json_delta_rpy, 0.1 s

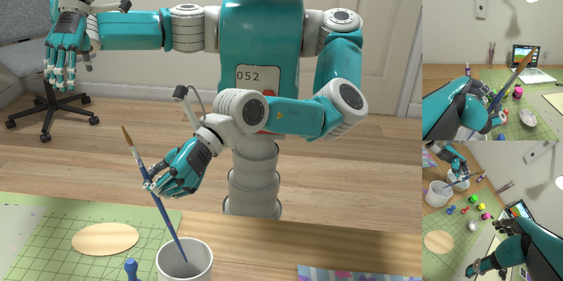R 357 -256 1048, 0 0 -100, 100 0 0, 63, tips 10 -8 81, 14 69 82, 3 70 83, -8 70 80, -19 69 68. L 496 -120 966, 15 -84 -51, -98 -17 0, 2, tips 10 -19 72, 12 -35 73, 4 -29 46, -7 -26 41, -14 -26 37. Camera 927 37 1307, -84 -14 -52, -16 99 0

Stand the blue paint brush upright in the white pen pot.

{"left": {"position": {"x": -1.2, "y": -0.9, "z": -14.6}, "grip": 0.00}}
